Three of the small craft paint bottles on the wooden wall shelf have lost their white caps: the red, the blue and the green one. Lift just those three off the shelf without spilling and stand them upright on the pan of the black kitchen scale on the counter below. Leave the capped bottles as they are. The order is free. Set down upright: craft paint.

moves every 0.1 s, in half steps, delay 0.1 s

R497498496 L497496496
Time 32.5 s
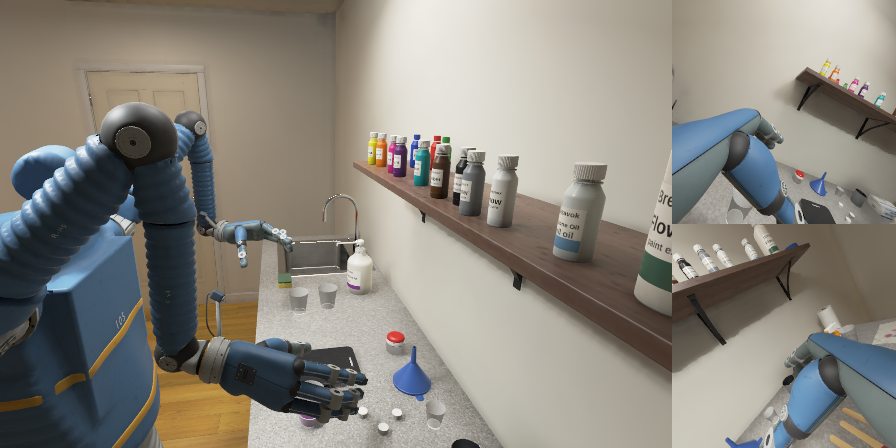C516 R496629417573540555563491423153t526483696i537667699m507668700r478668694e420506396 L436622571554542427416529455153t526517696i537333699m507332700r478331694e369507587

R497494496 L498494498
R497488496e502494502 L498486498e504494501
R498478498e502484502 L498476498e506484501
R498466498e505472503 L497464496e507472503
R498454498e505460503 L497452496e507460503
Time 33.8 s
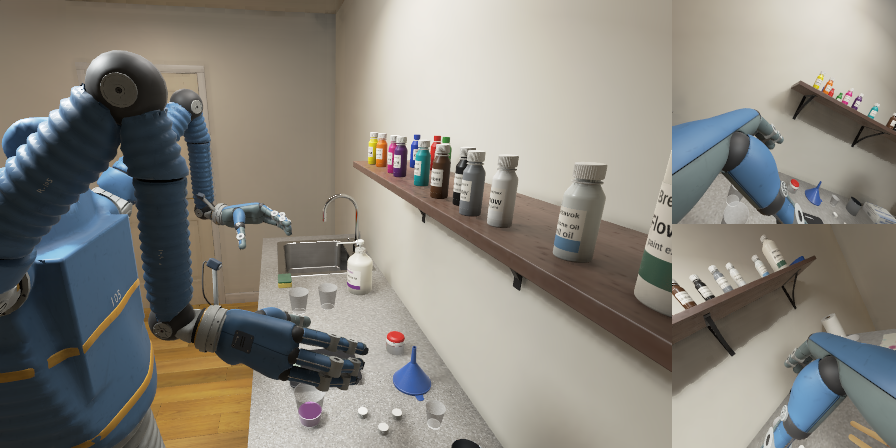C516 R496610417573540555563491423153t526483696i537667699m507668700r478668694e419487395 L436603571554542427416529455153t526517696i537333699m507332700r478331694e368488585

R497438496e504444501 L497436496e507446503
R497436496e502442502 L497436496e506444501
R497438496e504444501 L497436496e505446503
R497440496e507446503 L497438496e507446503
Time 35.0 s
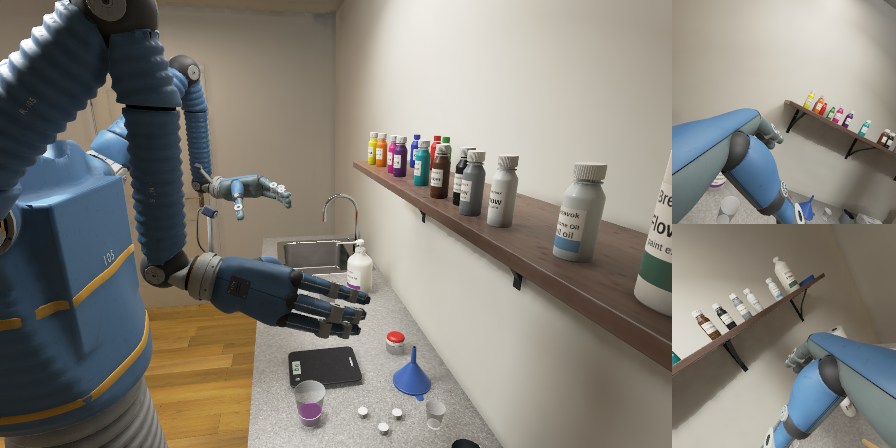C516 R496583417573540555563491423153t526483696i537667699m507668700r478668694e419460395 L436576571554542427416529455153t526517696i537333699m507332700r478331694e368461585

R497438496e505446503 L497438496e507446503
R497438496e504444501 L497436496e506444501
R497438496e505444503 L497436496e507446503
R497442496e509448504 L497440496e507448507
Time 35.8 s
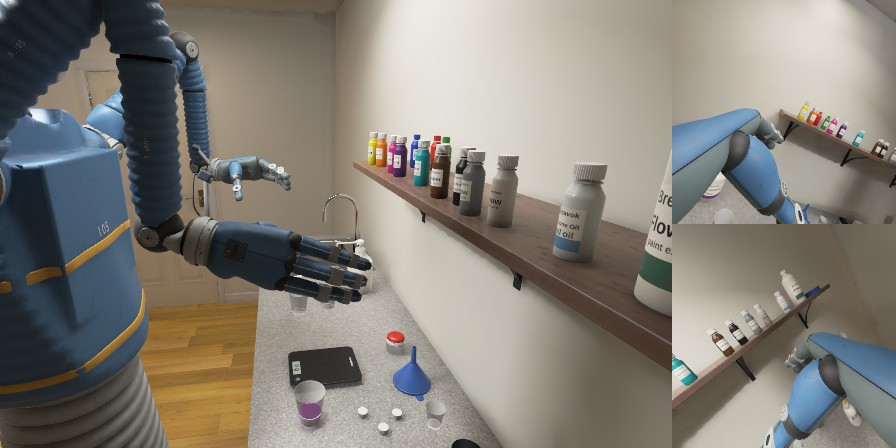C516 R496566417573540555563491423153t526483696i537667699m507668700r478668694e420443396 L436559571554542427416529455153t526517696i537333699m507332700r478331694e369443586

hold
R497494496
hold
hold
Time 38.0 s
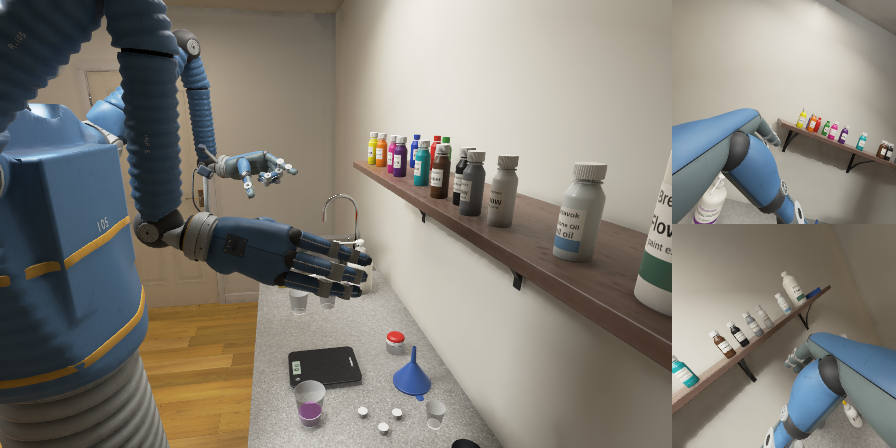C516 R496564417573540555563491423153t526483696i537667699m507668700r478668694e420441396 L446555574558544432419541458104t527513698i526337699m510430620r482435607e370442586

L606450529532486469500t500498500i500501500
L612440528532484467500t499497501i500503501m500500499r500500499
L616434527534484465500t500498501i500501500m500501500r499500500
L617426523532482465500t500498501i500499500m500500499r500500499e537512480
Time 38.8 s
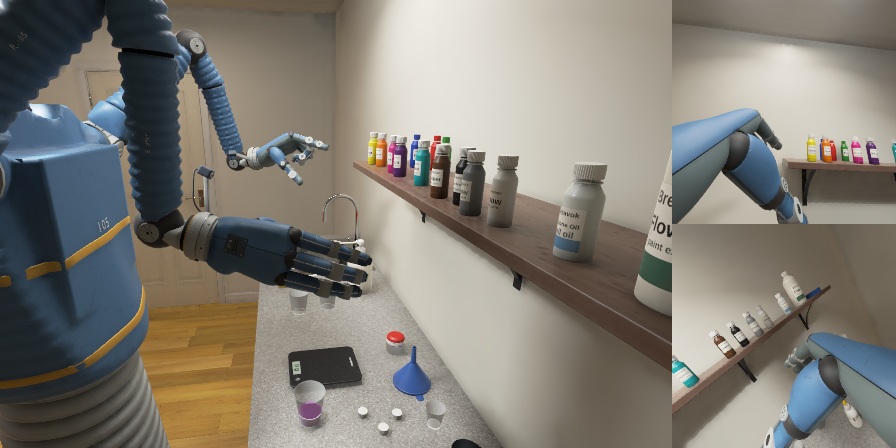C516 R496564417573540555563491423153t526483696i537667699m507668700r478668694e420441396 L481538585580540456444576468089t526504700i527348702m510430617r482435604e377443582

L599402515524474467500t500499499
L597398515522472467500
L597396515520470467500t500497500
L593392516518468468500t500494501i500494499m500500499r500500499
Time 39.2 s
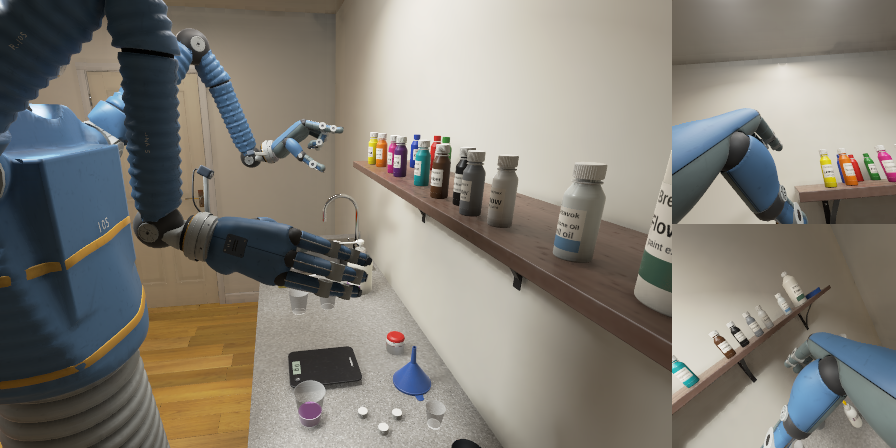C516 R496564417573540555563491423153t526483696i537667699m507668700r478668694e420441396 L498524588591531471461588473089t527505698i527350702m510430620r482435606e380443578

L589388515516466470500t500486502i500502501m500501495r500500496
L583382518514466471500t500499500i500496498m501500500r500500501
L577378519513464473500t500499500i500496499m500500501r500500501
L569374519509462474500t500492500i500503500m500500499r500500499
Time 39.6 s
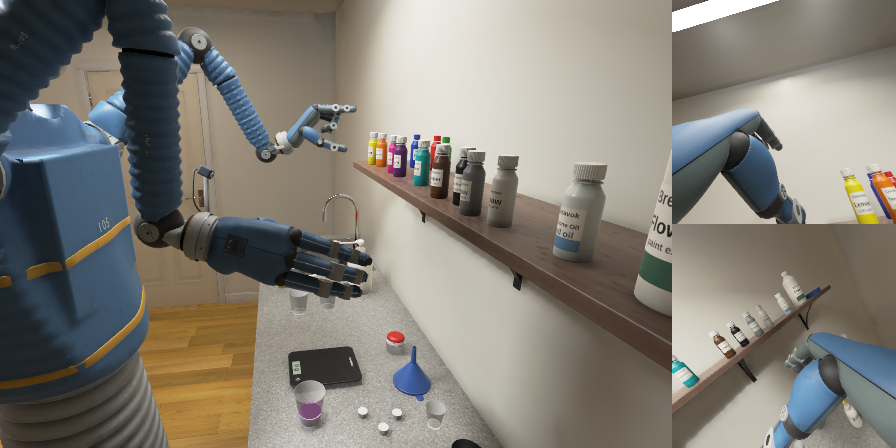C516 R496564417573540555563491423153t526483696i537667699m507668700r478668694e420441396 L513507593598518489480595477079t527496699i527351702m511430617r482435604e384443573

L563372518507460474500t500500499i500495497m500500501r500500501
L557370519503458475500i500502498m500500501e533500450
L551368522500456478500t499504499
L546366527496454478500t500497500i500497499
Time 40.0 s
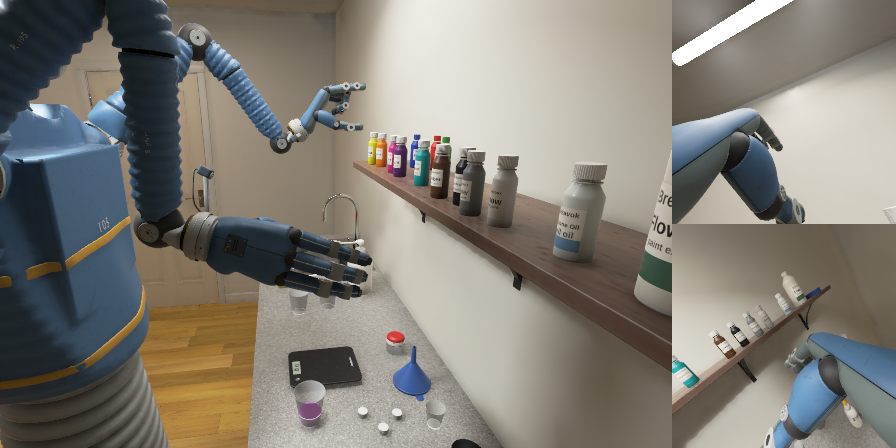C516 R496564417573540555563491423153t526483696i537667699m507668700r478668694e420441396 L524488597600505508497598479080t527496698i527350701m511430619r482435606e386442567

L541364530492452481500t500487500i500505501m500500496r500500496
L533368532487450486500t500498500i499502500m500500501r500500499
L525374534482450489500t500499500i500507499m500500501r500500501
L519384533478452494500t500498500i500501500m500500501r500500501
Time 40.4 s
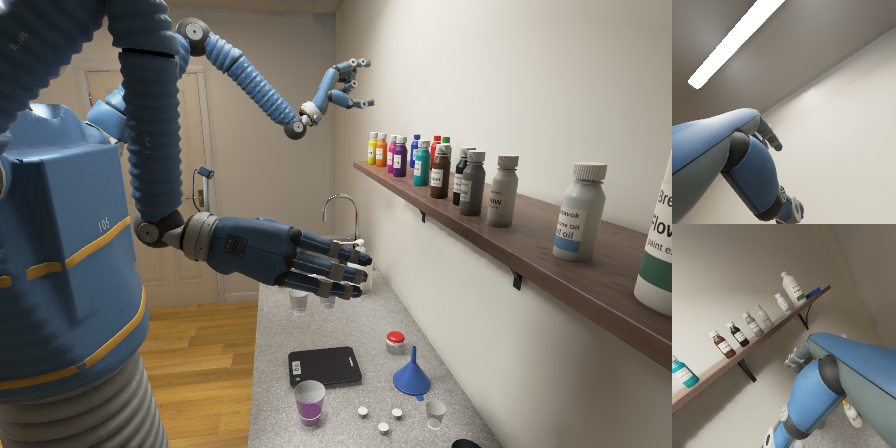C516 R496564417573540555563491423153t526483696i537667699m507668700r478668694e420441396 L531468604595496531512596477072t527489698i527353701m511430617r482435604e388439560

L512394530473454497500t501486500i501508501m500500495r500499496
L510406529470458502500t500499500i500504500m500500501r500500501
L507420525467462507500t500497500i500506500m500500499r500500499
L503434524463468510500t499506500i499496499m500500503r500501503
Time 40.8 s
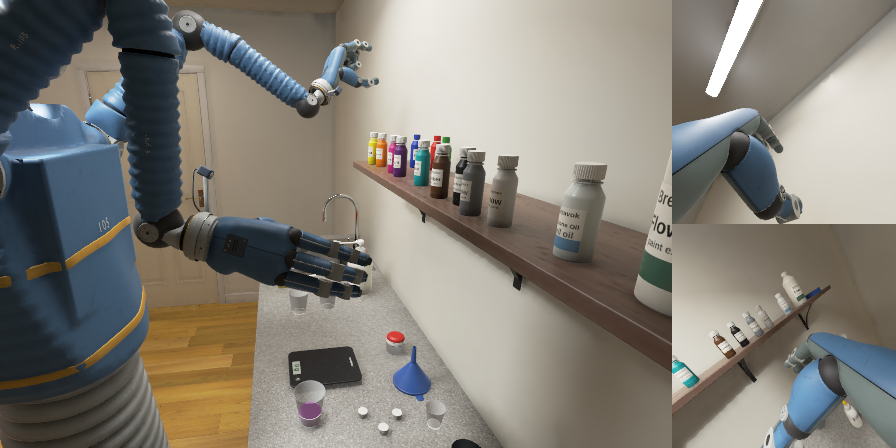C516 R496564417573540555563491423153t526483696i537667699m507668700r478668694e420441396 L534452611584499554521592468062t527483698i527360701m511430616r482435603e387436553

L498446519460472514500t500501500i500502500
L494458511458478517500i500502499
L495470503457482519500t500498500i500503500
L495480495457488521500i500503500
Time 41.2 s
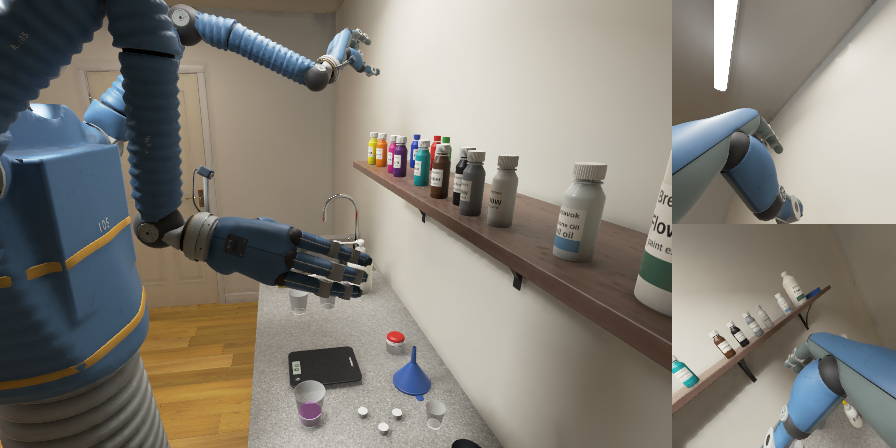C516 R496564417573540555563491423153t526483696i537667699m507668700r478668694e420441397 L534444616574517565522586453066t526488698i527361700m511430619r482436606e385433550

L498488488456492523500t500495500i500505500m500500499r500500499
L498494482456498523500t501486500i501515500m500500496r500499496
L499500476456504525500t500497500i500504500m500500501r500500501
L499502467458510525500t500496500i500504500m500500501r500500501
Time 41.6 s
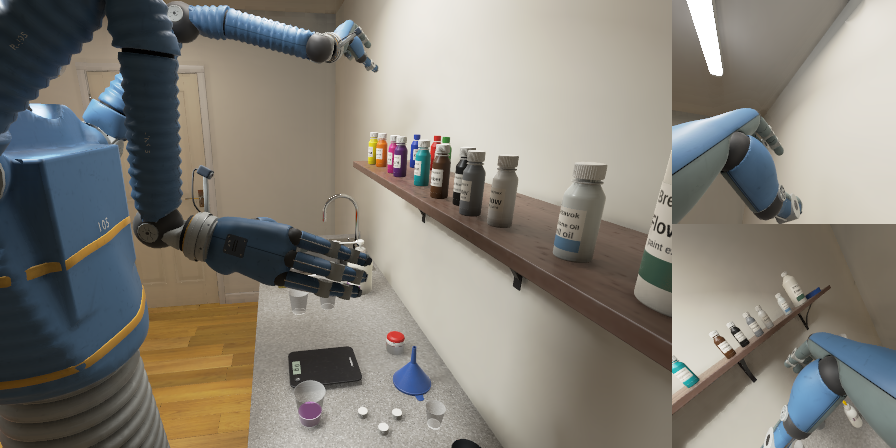C516 R496564417573540555563491423153t526483696i537667699m507668700r478668694e420441396 L534444616567540563516575435057t527482698i527368700m511430618r482436605e383432550

L498504462458514523500t499503500i499498500m500500503r500500503
L498502451460518523500
L497502444459520521500
L497500437461524520500t500497500i500504500m500500499r500500499
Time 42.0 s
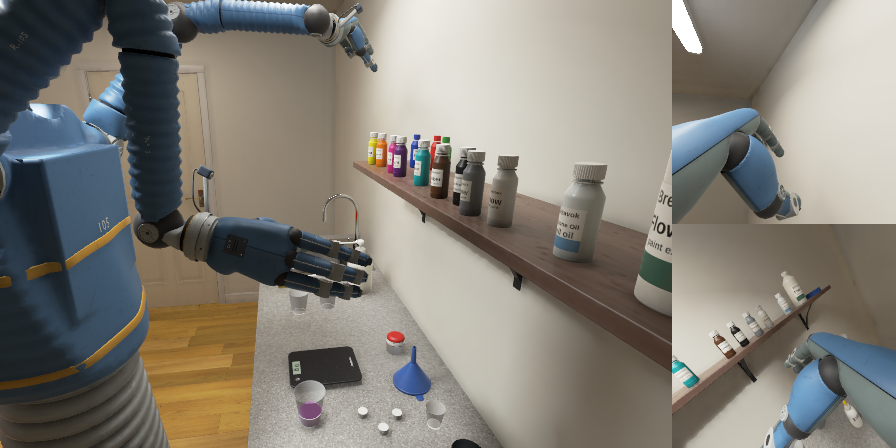C516 R496564417573540555563491423153t526483696i537667699m507668700r478668694e420441396 L534446610563561548504559419053t526480698i526370700m511430620r482435607e380431554

L499498433461528520500t500497500i500503500m500499500r500501500
L496492429463532518500t500495500i500504500m500500499r500500499
L495486425464534515500t500498500i500501500m500500501r500500501
L494482422466536513500t500497499i500504499m500500499r500500499
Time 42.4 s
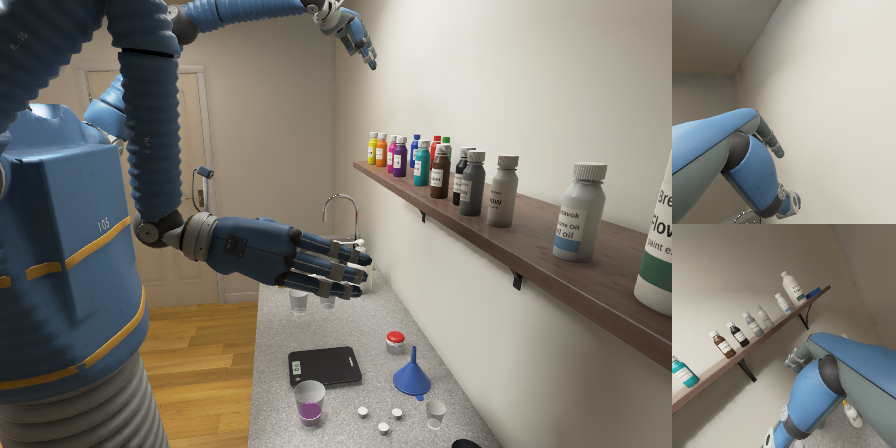C516 R496564417573540555563491423153t526483696i537667699m507668700r478668694e420441396 L534448600560576525487540409050t526477698i526373700m511430619r482436606e378432559

L494478420466538511500i500502500m500500501r500500501
L493474416467538509500t500497500i500504500m500500499r500500499
L491470416469540506500t500501500i500500501m500500501r500500501
L488468421473538506500t500499500i500501500
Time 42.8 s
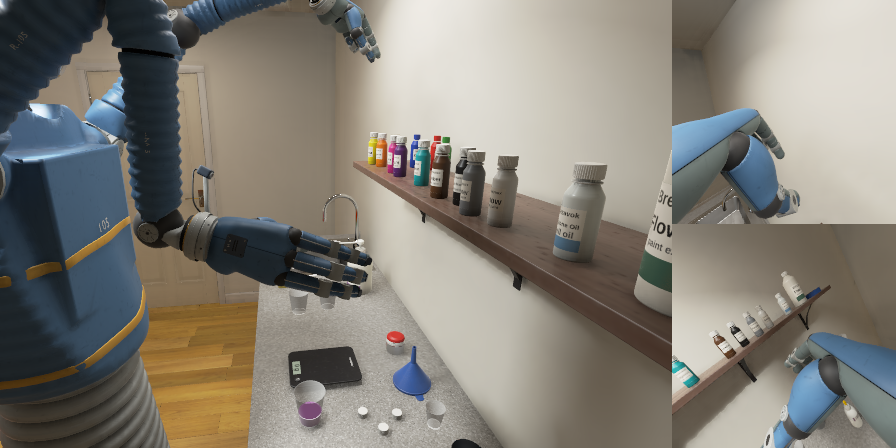C516 R496564417573540555563491423153t526483696i537667699m507668700r478668694e420441396 L534446587556583500468522408045t527474698i526376700m511430619r482436606e378434564

L485466427474536503500t500499500i500501500
L486466433476534501500
L486468440477532499500t500498500
L487470447481528498500
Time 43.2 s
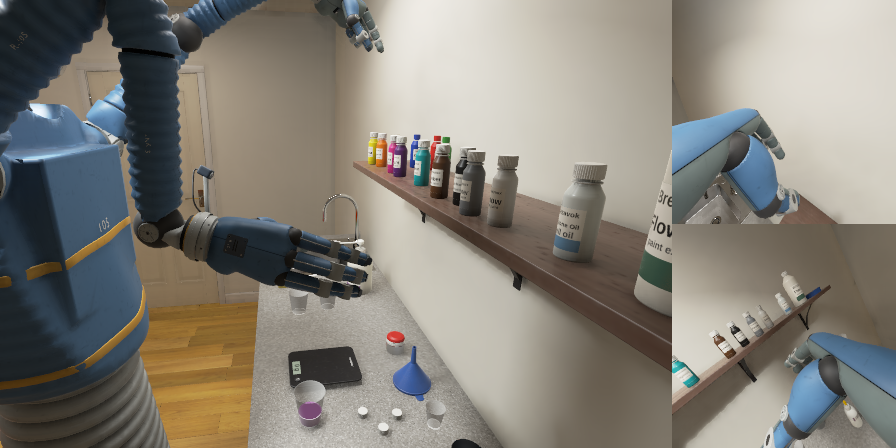C516 R496564417573540555563491423153t526483696i537667699m507668700r478668694e420441396 L533441575552583478450508414044t527473698i527378700m511430620r482436607e378436568

L489472455485524497500
L492478469489516498500
hold
hold
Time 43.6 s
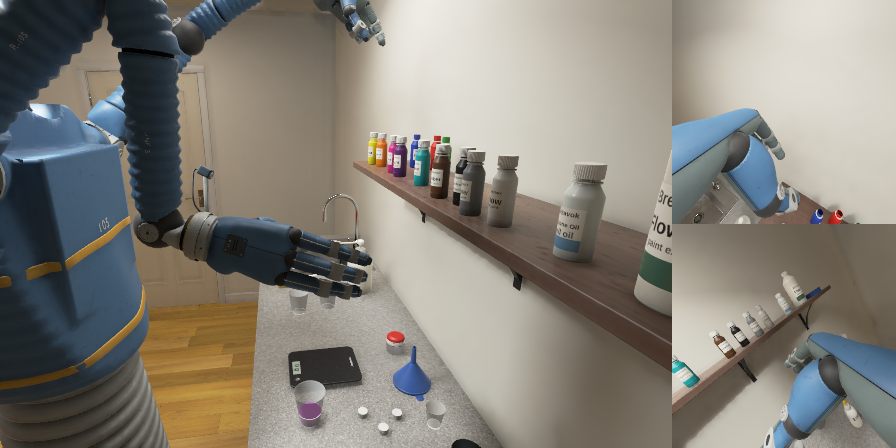C516 R496564417573540555563491423153t526483696i537667699m507668700r478668694e420441396 L531437567548580464439502421042t527472698i527378700m511430620r482436607e379438570

hold
hold
hold
hold
hold
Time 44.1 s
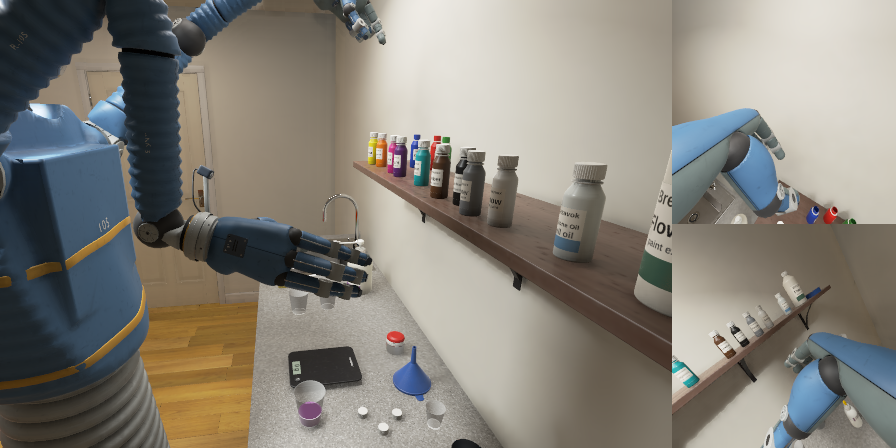C516 R496564417573540555563491423153t526483696i537667699m507668700r478668694e420441396 L531436566548579462438500422042t527472698i527378700m511430620r482436607e379438571

L493496493
L490494490
hold
hold
hold
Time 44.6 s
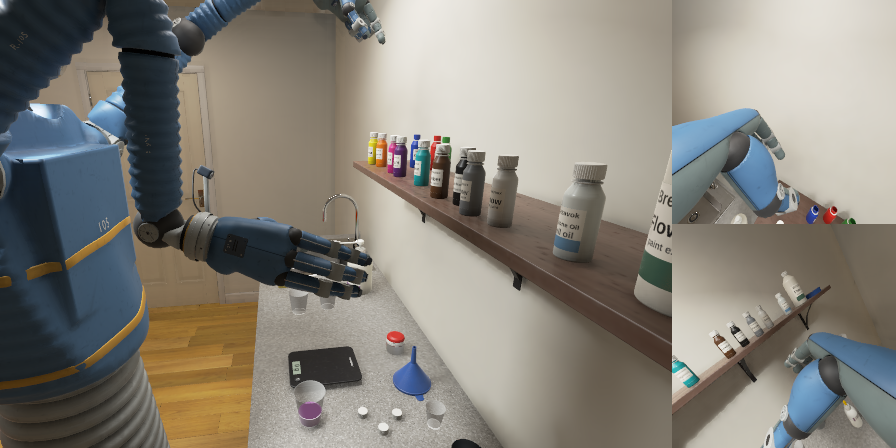C516 R496564417573540555563491423153t526483696i537667699m507668700r478668694e420441396 L531436566548579462438501422042t527472698i527378700m511430620r482436607e379438571

hold
hold
L503520487
L512542481
L521576473
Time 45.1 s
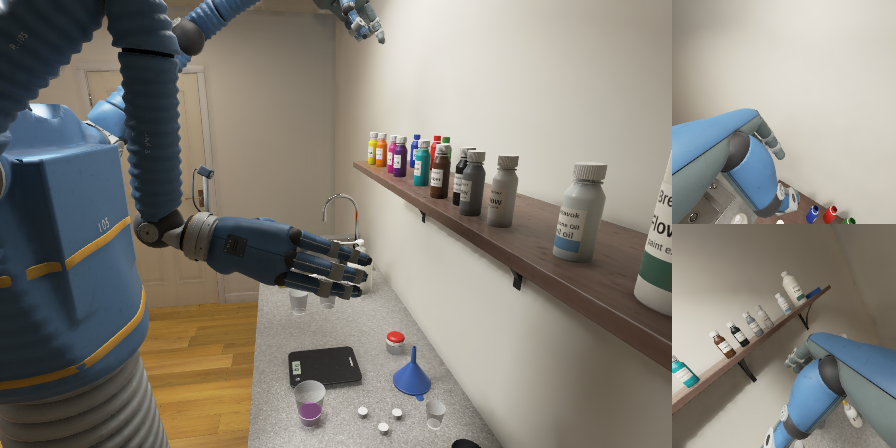C516 R496564417573540555563491423153t526483696i537667699m507668700r478668694e420441396 L531436566548579462438500422042t527472698i527378700m511430620r482436607e378438571

L530600467
L537620462e522524516
L541632459e529528510
L543636459e534530505
